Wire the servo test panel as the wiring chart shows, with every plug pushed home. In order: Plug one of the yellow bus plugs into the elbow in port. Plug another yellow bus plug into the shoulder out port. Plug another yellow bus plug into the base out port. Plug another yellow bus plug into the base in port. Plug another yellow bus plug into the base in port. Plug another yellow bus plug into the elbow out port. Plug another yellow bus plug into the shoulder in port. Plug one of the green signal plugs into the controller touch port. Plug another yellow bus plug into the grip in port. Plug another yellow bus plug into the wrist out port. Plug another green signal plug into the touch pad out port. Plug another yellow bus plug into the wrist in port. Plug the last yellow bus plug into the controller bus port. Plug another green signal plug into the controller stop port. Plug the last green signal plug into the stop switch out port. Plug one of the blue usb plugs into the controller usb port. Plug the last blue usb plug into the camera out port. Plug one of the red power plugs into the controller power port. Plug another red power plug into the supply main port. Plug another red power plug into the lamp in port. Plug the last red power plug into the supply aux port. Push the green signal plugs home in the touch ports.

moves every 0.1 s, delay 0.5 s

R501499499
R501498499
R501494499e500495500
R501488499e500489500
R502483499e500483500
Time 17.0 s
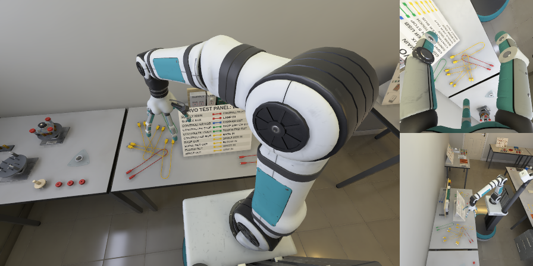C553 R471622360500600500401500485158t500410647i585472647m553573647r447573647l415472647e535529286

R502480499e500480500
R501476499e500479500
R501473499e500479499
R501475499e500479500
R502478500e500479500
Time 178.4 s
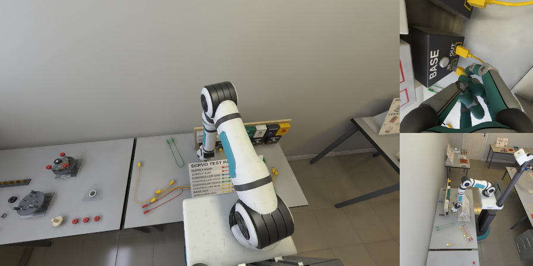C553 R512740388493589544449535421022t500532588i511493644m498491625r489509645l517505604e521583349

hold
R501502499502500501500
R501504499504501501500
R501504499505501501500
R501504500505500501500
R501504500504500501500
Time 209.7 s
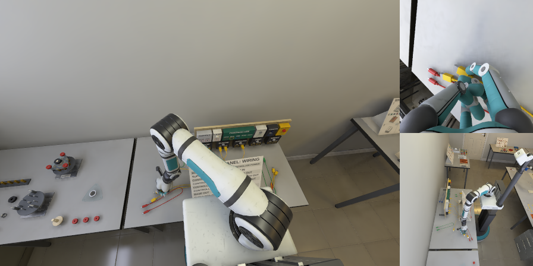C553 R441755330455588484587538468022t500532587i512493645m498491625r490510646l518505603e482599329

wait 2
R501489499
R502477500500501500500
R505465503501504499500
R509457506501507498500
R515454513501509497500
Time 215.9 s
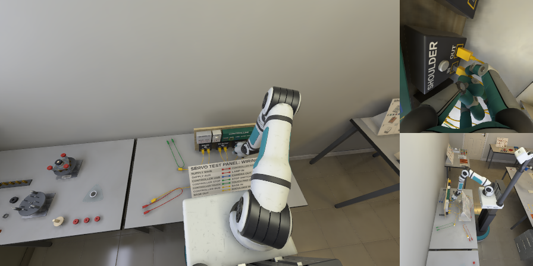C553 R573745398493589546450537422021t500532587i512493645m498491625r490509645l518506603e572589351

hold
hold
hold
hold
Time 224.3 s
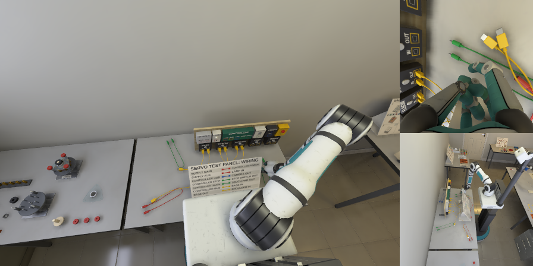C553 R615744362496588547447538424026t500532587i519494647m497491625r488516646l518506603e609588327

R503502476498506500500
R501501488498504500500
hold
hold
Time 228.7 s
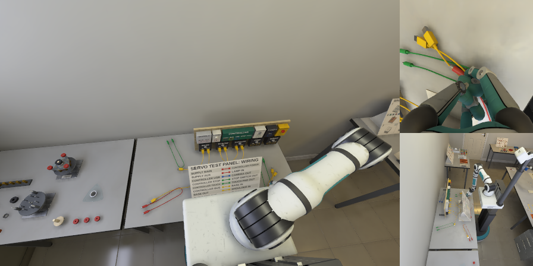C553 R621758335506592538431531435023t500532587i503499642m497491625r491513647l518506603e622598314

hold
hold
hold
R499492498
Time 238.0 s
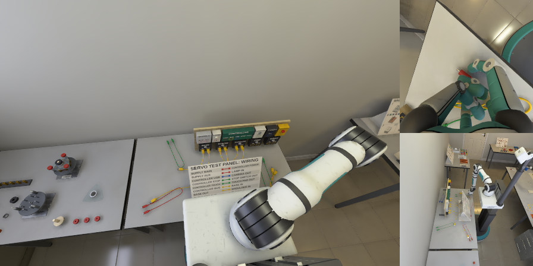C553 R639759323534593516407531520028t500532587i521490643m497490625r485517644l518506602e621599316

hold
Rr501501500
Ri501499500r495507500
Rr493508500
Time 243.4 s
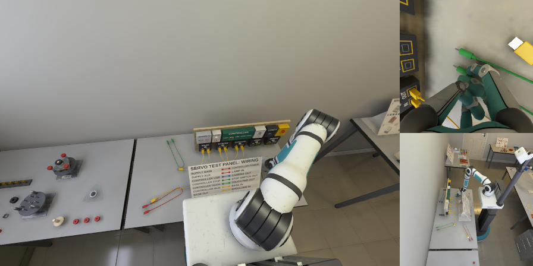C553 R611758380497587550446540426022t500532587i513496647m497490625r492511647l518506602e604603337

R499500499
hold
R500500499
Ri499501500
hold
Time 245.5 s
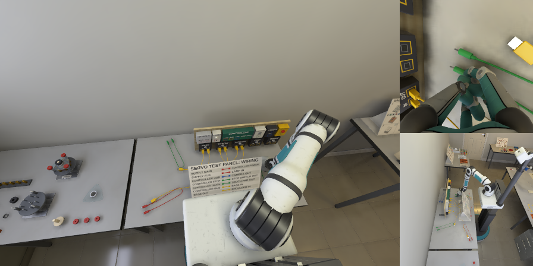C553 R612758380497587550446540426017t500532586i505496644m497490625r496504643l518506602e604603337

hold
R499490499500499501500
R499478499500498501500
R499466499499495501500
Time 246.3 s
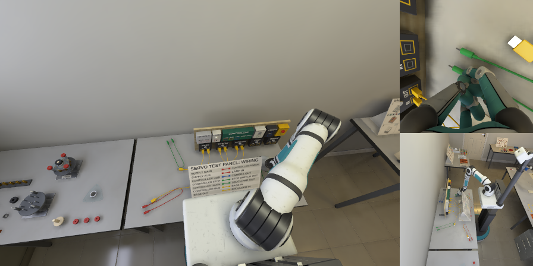C553 R611756380496587550446540426017t500532586i504495643m497490625r494504643l518506602e604602337

R491449507497496495500e476453494
R484452510498498495500
R476457512499500496500
R466466514501505500500
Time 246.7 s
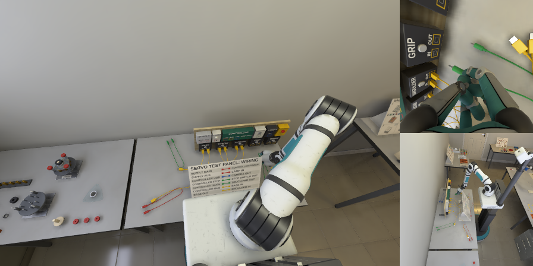C553 R609737380491588546455537419018t500532587i504495643m497490625r494504643l518506602e601585334

R463474515503509503500
R471496515503510505500
R483516514502510505500
R493524510501507503500
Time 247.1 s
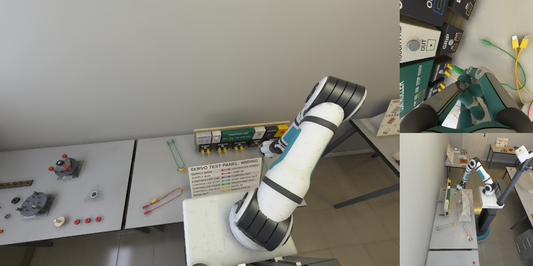C553 R604718384495591542462537415017t500532587i504495643m497490625r494504643l518506602e590567331

R498520505
R499510501
R500502499
hold
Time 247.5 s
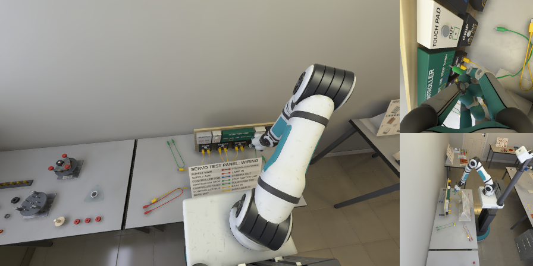C553 R591712391497589545449538422017t500532587i504495643m497490625r494504643l518506602e579559332

hold
hold
hold
hold
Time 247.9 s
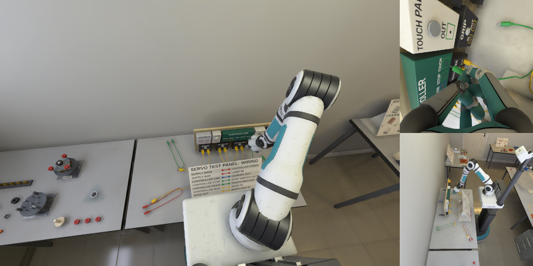C553 R590719393498589546446537425018t500532587i504495643m497490624r494504643l518506602e578566337

R499500502499500500500e500500506
R499501505498500500500
R499501505498500500500
R499501502
R499499502
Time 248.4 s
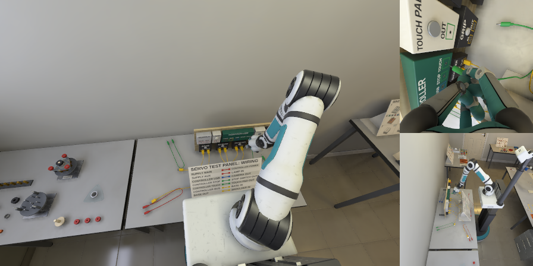C553 R590719393498589546446537425017t500532586i504495643m497490625r494504643l518506602e578566337

R499499502
R499499502
R499499502
R500499502
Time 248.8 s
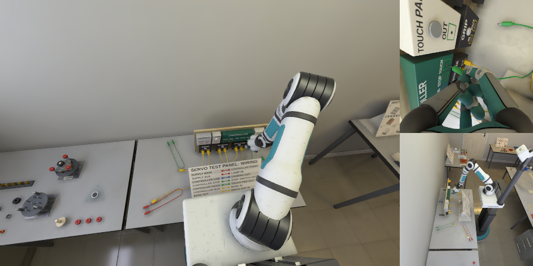C553 R589722395498590544446535424018t500532587i504495643m497490624r494504643l518506602e578569339

R500499501
R500498502
hold
R500499501
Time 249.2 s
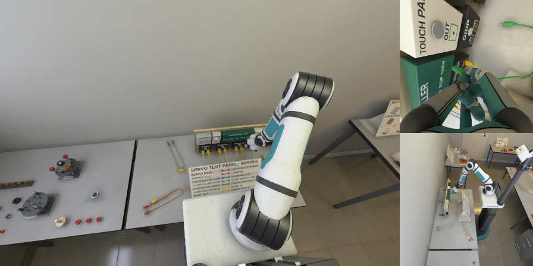C553 R589722396498590543446535424017t500532586i504495643m497490625r494504643l518506602e578569339

hold
hold
hold
hold
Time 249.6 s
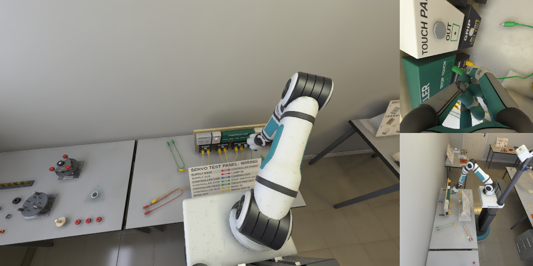C553 R589722397498590543446535424018t500532587i504496643m497490624r494504643l518506602e577569340

R500499502
R499499503
R500499503
R501499503
R500499503
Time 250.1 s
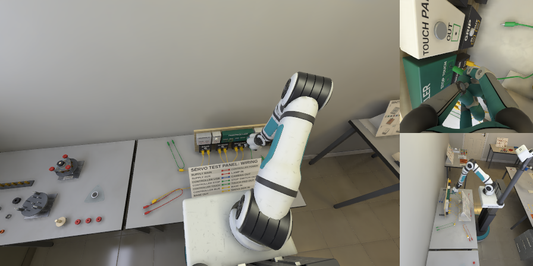C553 R589722397498590543446535424018t500532586i504496643m497490625r494504643l518506602e577569340

R500499503500500500500
hold
hold
hold
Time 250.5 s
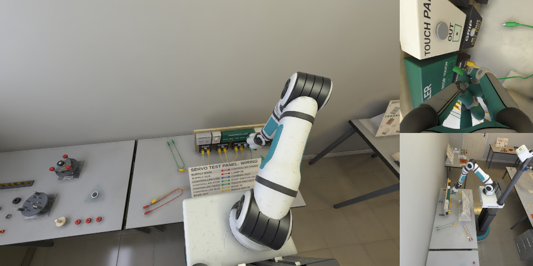C553 R589722398498590543446535424018t500532587i505497643m497490624r495506643l518506602e577569340

hold
hold
R500499502
R499499504
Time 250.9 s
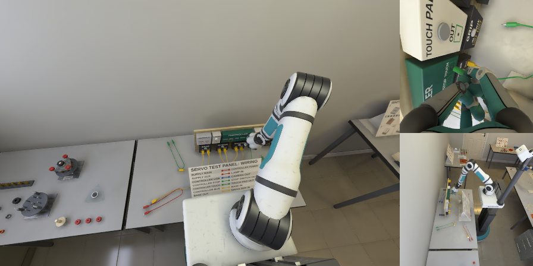C553 R589722399498590543446535424018t500532586i505497643m497490625r495506643l518506602e577569340

R499498506
R500498507
R499499508
R499499508
R499499509
R499499510
hold
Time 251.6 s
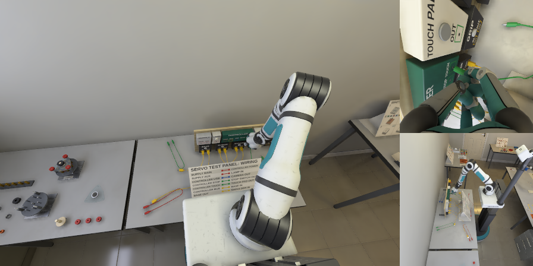C553 R589722400498590543446535424018t500532587i506498644m497490624r496507643l518506602e576570341

hold
hold
hold
hold
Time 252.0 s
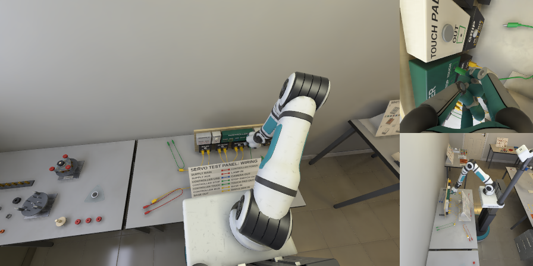C553 R589722401498591542446534424019t500532586i508501644m497490624r498509644l518506602e576570341

R499499509
hold
R500498510
hold
R500499511
R499499511
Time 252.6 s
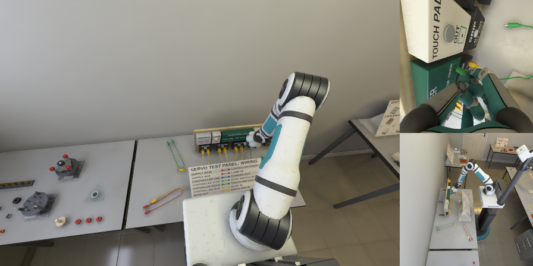C553 R589721401498591542446534423020t500532586i509502644m497490624r498510644l518506602e576570342

hold
hold
hold
hold
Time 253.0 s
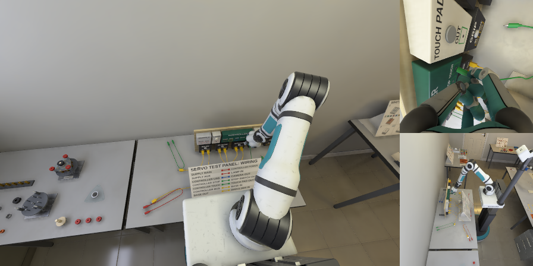C553 R589721402498591542446534423021t500532587i509503644m497490624r499512644l518506602e576570342

hold
R500499506
R500499502
R500500500
R500500500
R500499501
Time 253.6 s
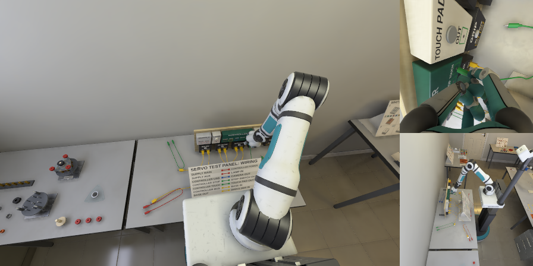C553 R589721402498591542446534423021t500532586i510504644m497490624r500512644l518506602e576570342

hold
hold
hold
hold
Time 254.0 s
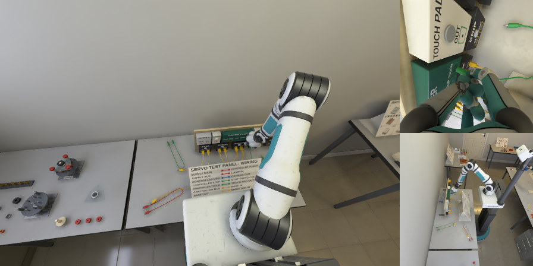C553 R589721401498591542446534423020t500533587i508501644m497490624r498510644l518506602e576569341

Ri510497500r494508500
Ri510497501
Ri510497500r494508500
Ri511496501r493509500
Ri507497502r496504502
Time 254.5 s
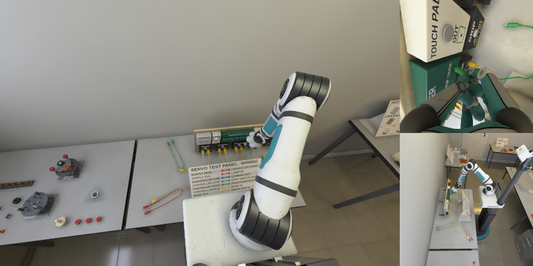C553 R589722400498591542446535423019t500532586i507500644m497490624r497509644l518506602e576569341

Ri503497503r497501503
R500499498r499498503
hold
hold
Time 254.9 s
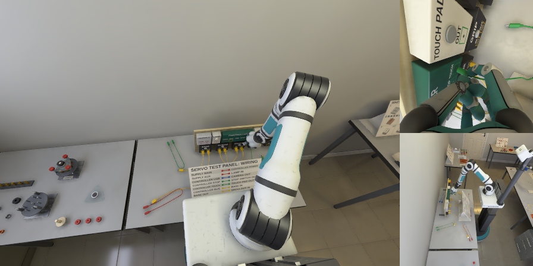C553 R589721401498590543446535424025t500533587i515497643m497490624r491515643l518506602e576569340

hold
hold
hold
hold
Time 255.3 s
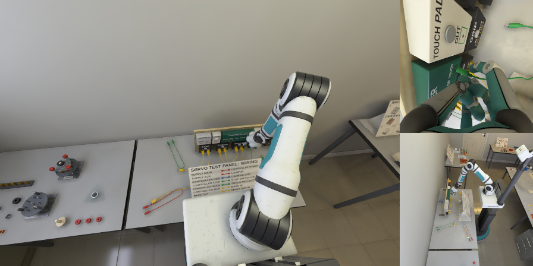C553 R589721401498590543446535424027t500532586i520494646m497490624r488518646l518506602e576569340

hold
R500501498502499500500
R501503496503498500500r500500501
R501505495504497500500
R501505496504497501500
R500504496503497501500
R500502497503498500500
hold
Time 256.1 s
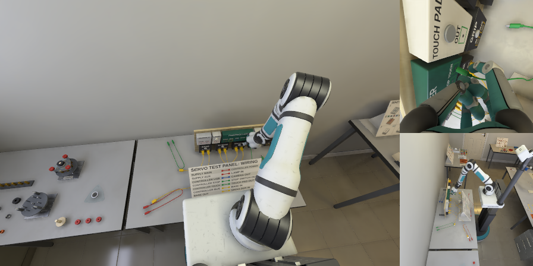C553 R589722400497589545446536424026t500532587i520494646m497490624r488517646l518506602e577570340

hold
R500499499
hold
hold
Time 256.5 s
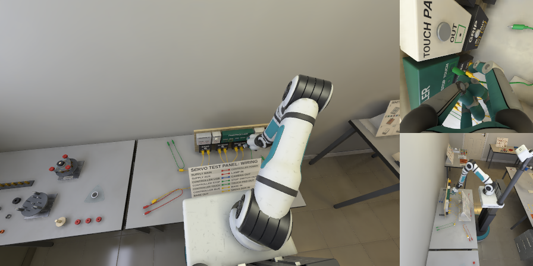C553 R589724399494587549449540423027t500532586i520494646m497490624r488517647l518506602e579572340

Ri488504498r508489496
Ri485505494r510486493
Ri484505493r510486492
Ri484505490r510486490
Ri484505490r511486489
Ri484506489r511487489
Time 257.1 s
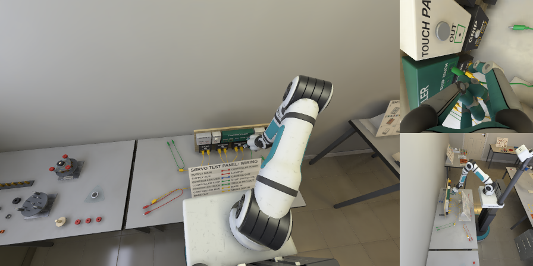C553 R589724399494587550450541424026t500532586i520494646m497490624r488517647l518506602e580572340

hold
hold
hold
R500497502
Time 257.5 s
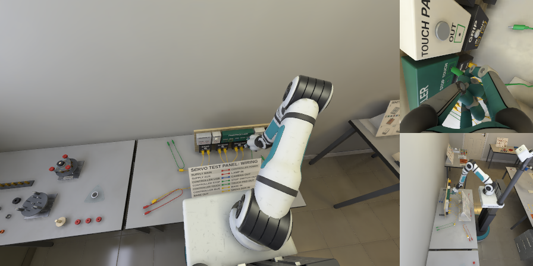C553 R589724399494587550450541424018t500533587i508497643m497490624r495505642l518506602e580572341

R500496504
R499496506
R499496507
R499496508
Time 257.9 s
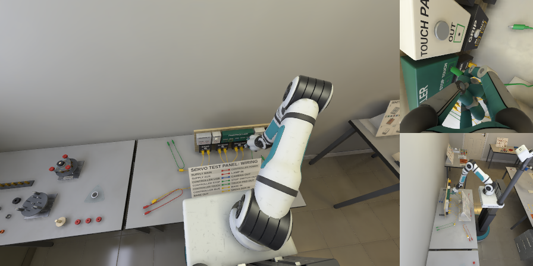C553 R589724399494587550450541424017t500532587i507496643m497490624r495505642l518506602e580572341

R500496508
R500495508
R499495509
R499495510
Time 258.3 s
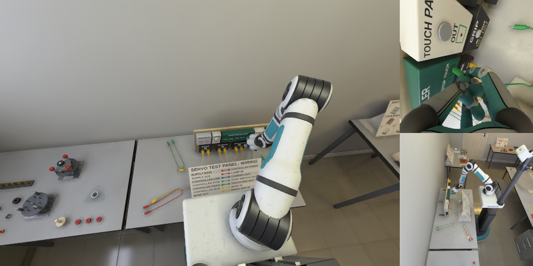C553 R589724400494587549450540424017t500532586i508499643m497490624r498506642l518506602e579572341

R499495510
hold
R500496510
hold
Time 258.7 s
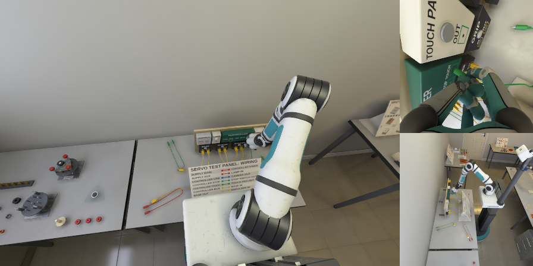C553 R589724402494587549449540423018t500532587i509502643m497490624r501508642l518506602e579573342

hold
hold
R500497508
hold
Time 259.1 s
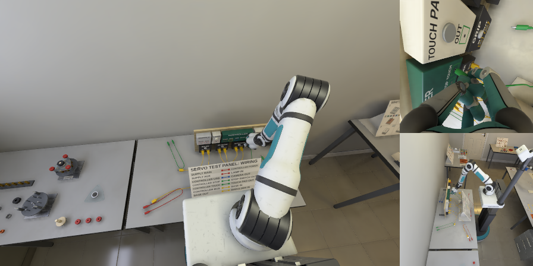C553 R588724402494587549449540423019t500532586i510504643m497490624r502509642l518506602e578573342

R499498509
R499498509
R500498510
hold
hold
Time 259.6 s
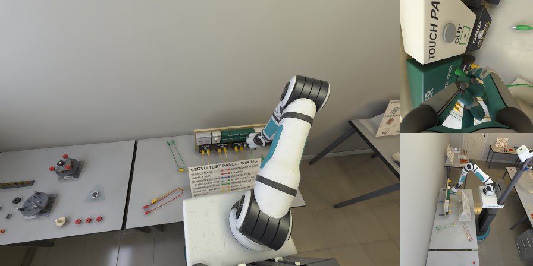C553 R589724402494587549449540423019t500532587i510504643m497490624r502509642l518506602e579573342

hold
hold
hold
hold
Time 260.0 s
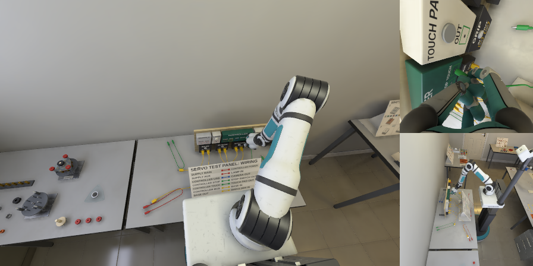C553 R589724403495587549449540423019t500532586i510503643m497490624r502509642l518506602e579573343

R499498509
hold
R499499509
R499499509
hold
R499497507
hold
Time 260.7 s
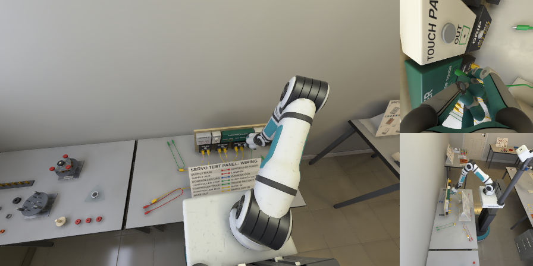C553 R588724403495587549449540423019t500532586i510503643m497490624r502509642l518506602e579573343

R500497507
hold
R500500500500500500500
hold
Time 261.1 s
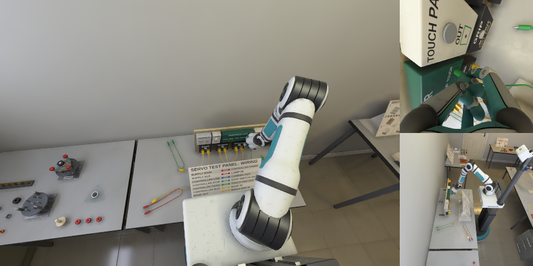C553 R588725403495587549449540423019t500533586i510502643m497490624r501508642l518506602e579574343

hold
hold
hold
R499496507502499500500
R499495511
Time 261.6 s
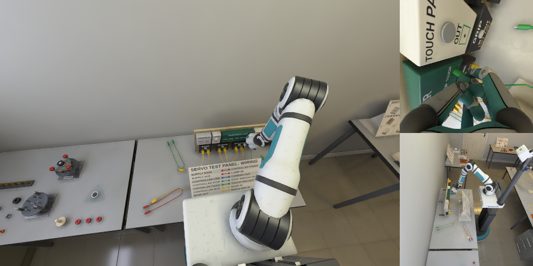C553 R588725402495587549449539423017t500532586i508501643m497490624r500506642l518506602e579574342

R499495511
R500495510502500499500
R500496509
hold
hold
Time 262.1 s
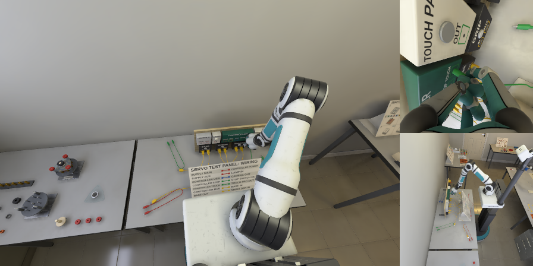C553 R588725402494587549450539423018t500533586i508500643m497490624r499507642l518506602e579574343

R500495505
R501494502
R501494499m490492483
R501495498
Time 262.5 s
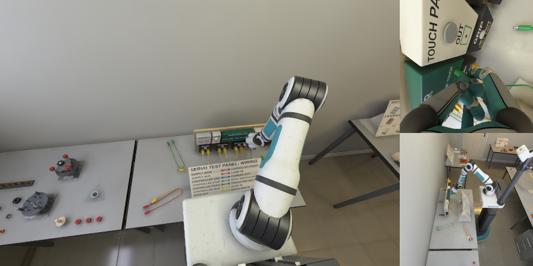C553 R588725403495587549450540423018t500532586i509503643m497490624r501508642l518506602e578574343

R501495498
Ri484502489
hold
hold
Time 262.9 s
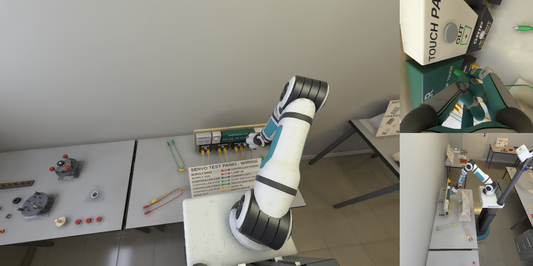C553 R588724402495587550450541424019t500533586i509502643m497490624r501508642l518506602e579573342

hold
R501490500i485502489
R501485500
R501484500i485501489
R500484500
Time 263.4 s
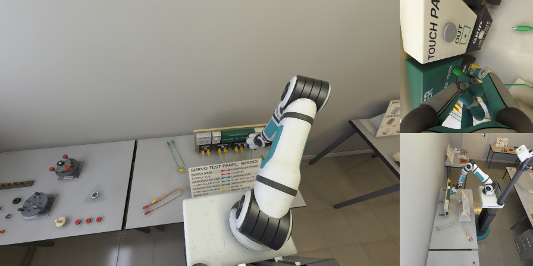C553 R589724401495587550450541424017t500532586i508501643m497490624r499506642l518506602e579573341

R500486500
hold
hold
hold
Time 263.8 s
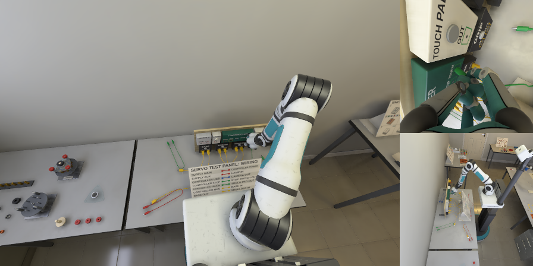C553 R589722401495587550450541424019t500533587i509502643m497490625r500509643l518506602e579571340

hold
R500500498
hold
hold
